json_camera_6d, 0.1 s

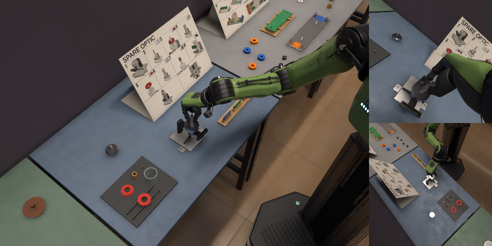R 25 -19 1295, 0 61 79, -83 -44 34, 0, tips 7 36 125, 23 53 126, 7 45 70, -10 41 62. Base. Camera 1157, 0 -61 -79
{"arm": {"position": [0.025, -0.019, 1.295], "rotation": [-0.559, 0.659, -0.504, -0.829, -0.442, 0.341], "gripper": 0.000, "thumb": [0.007, 0.036, 0.125], "index": [0.023, 0.053, 0.126], "middle": [0.007, 0.045, 0.070], "ring": [-0.010, 0.041, 0.062]}, "base": [0.000, 0.000, 0.000]}

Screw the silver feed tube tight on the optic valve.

{"arm": {"position": [0.026, -0.019, 1.295], "rotation": [-0.558, 0.659, -0.505, -0.830, -0.440, 0.343], "gripper": 0.000, "thumb": [0.019, 0.047, 0.121], "index": [0.019, 0.042, 0.120], "middle": [0.007, 0.045, 0.069], "ring": [-0.010, 0.041, 0.062]}, "base": [0.000, 0.000, 0.000]}
